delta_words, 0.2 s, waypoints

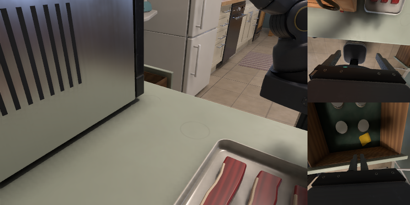R -132 268 868, -16 99 -1, -81 -12 58, 9. L 348 76 317, 0 100 0, -83 0 57, 110. Camera 1130, 1 49 87, 100 -2 0

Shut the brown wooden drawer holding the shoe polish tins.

R right 34 up 11 away 26 tipnear 8 ccw 1 tipleft 1 close 8 L right 0 tipaway 0
